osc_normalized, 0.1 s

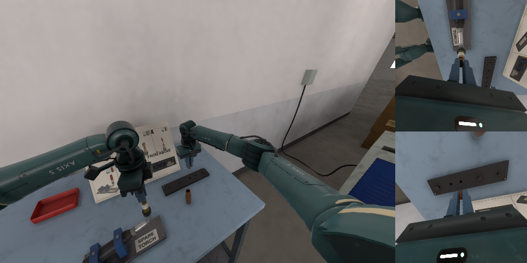R 608 -196 108, 0 0 -100, -14 99 0, 8. L 423 19 212, -1 -2 -100, 99 -17 -1, 8. Base. Camera 114 -35 573, 82 -34 -47, -39 -92 0

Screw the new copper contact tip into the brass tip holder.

[0.000, 0.000, 0.000, 0.000, 0.000, 0.000, 1.00, 0.000, 0.000, 0.000, 0.000, 0.000, 0.000, 0.90, 0.000, 0.000, 0.000]
